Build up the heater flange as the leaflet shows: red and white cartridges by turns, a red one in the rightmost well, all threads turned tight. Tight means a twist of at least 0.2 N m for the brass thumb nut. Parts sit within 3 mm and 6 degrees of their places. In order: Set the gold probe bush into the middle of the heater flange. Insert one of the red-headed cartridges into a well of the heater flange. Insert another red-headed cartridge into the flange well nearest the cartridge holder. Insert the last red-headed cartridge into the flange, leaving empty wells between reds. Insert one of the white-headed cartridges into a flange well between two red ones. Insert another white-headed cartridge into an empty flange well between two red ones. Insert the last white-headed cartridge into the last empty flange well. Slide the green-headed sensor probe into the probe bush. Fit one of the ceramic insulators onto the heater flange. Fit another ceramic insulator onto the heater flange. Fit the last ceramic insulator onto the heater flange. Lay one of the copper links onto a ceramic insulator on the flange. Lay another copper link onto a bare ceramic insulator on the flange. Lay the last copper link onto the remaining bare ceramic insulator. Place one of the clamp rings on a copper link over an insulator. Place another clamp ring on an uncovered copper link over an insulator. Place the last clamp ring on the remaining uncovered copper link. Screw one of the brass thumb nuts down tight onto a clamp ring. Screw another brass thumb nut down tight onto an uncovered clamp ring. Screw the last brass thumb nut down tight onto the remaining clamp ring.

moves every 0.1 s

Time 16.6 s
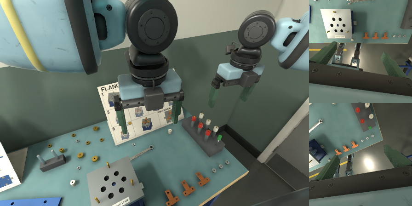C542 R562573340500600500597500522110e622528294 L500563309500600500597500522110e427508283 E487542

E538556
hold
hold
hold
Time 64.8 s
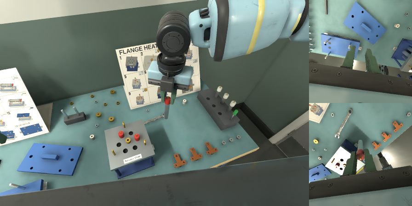C550 R508589324501600499597499474019e582519311 L392592292500600500594500534026e355538224 E493550

R452492461500496501500e457489504
R452491461500496500500e454490502
R452496461499497500500e452494500
R453504462499497501500e451498498
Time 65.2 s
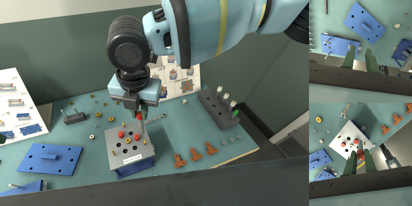C550 R487585307501600499598499479019e562515312 L392592292500600500594500534026e355538224 E493550

R463513470500497501500
R477522481
R489522491
R497514498
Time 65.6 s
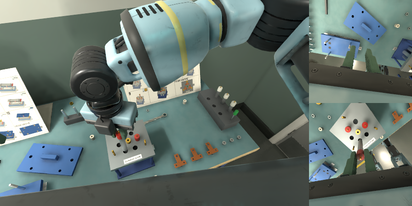C550 R476593297500600499598500481019e548518312 L392592292500600500594500534026e355538224 E493550

R500506500500499500500
R500502500
hold
hold
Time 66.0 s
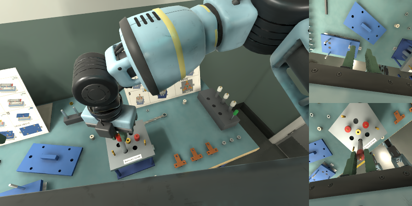C550 R475595297500600499598500482019e547519312 L392592292500600500594500534026e355538224 E493550

hold
R500500501
R500501500501500499500
R500503500
R500503500
R500504500
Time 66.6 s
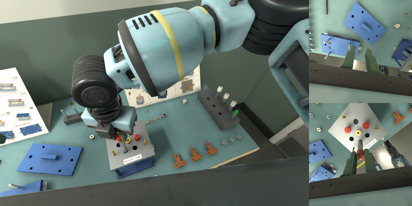C550 R476596297501600500598499482019e547519312 L392592292500600500594500534026e355538224 E493550

R500504500
R500505500
R500504500
R500502499
